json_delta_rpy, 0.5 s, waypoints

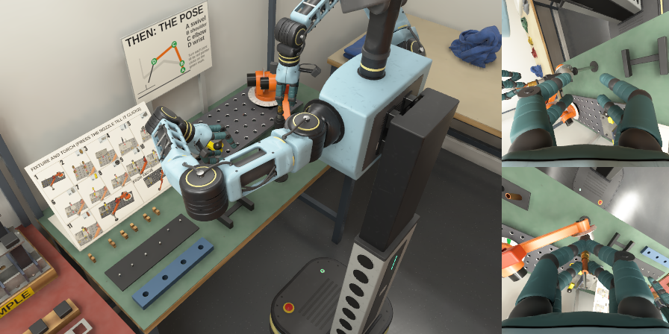R 295 20 1197, -1 0 -100, -47 88 0, 0, tips 19 -5 130, 19 7 131, -19 10 132, -19 -11 131. L 334 250 1130, -31 -67 -67, 23 63 -74, 38, tips 18 27 131, 19 -27 131, -19 -27 131, -19 27 131. Base. Camera -360 886 1987, 48 -52 -70, -74 -68 -1

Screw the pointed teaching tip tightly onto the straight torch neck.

{"right": {"position": {"x": 1.9, "y": -3.8, "z": 0.5}, "rotation": {"roll": -0.1, "pitch": -0.4, "yaw": 10.7}, "grip": 0.15, "thumb": {"thumb_x": 0.0, "thumb_y": -12.7, "thumb_z": 1.0}, "index": {"index_x": 0.0, "index_y": 10.1, "index_z": 0.9}, "middle": {"middle_x": 0.0, "middle_y": 8.0, "middle_z": -0.6}, "ring": {"ring_x": 0.0, "ring_y": -6.4, "ring_z": -0.2}}, "left": {"position": {"x": 0.0, "y": -0.1, "z": 0.0}, "rotation": {"roll": 0.1, "pitch": 0.0, "yaw": 0.0}, "thumb": {"thumb_x": 0.0, "thumb_y": -0.1, "thumb_z": 0.0}, "index": {"index_x": 0.0, "index_y": -0.3, "index_z": -0.1}, "middle": {"middle_x": 0.0, "middle_y": 0.0, "middle_z": 0.1}, "ring": {"ring_x": 0.0, "ring_y": -0.5, "ring_z": 0.1}}}
